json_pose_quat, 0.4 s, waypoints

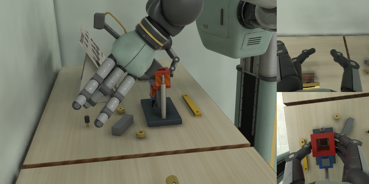R 414 112 171, 13 40 -91, 96 -29 1, 47, tips 0 -33 144, 23 32 147, 0 32 146, -23 32 146. L 753 543 294, 67 -26 -70, -36 -93 1, 41, tips 0 30 144, 23 -101 130, 0 -29 146, -23 -102 130. Base. Camera 880 1139 517, -32 -88 -34, -93 36 -5
{"right": {"position": [0.414, 0.112, 0.171], "rotation": [0.123, -0.784, -0.584, -0.174], "gripper": 0.047, "thumb": [0.000, -0.033, 0.144], "index": [0.023, 0.032, 0.147], "middle": [0.000, 0.032, 0.146], "ring": [-0.023, 0.032, 0.146]}, "left": {"position": [0.753, 0.543, 0.294], "rotation": [0.074, 0.905, -0.168, 0.383], "gripper": 0.041, "thumb": [0.000, 0.030, 0.144], "index": [0.023, -0.101, 0.130], "middle": [0.000, -0.029, 0.146], "ring": [-0.023, -0.102, 0.130]}, "base": [0.000, 0.000, 0.000]}

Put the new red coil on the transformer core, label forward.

{"right": {"position": [0.414, 0.111, 0.162], "rotation": [0.127, -0.785, -0.580, -0.179], "gripper": 0.033, "thumb": [0.000, -0.007, 0.136], "index": [0.023, 0.017, 0.143], "middle": [0.000, 0.017, 0.144], "ring": [-0.023, 0.017, 0.143]}, "left": {"position": [0.753, 0.543, 0.295], "gripper": 0.043, "index": [0.023, -0.103, 0.129]}, "base": [0.000, 0.000, -0.001]}
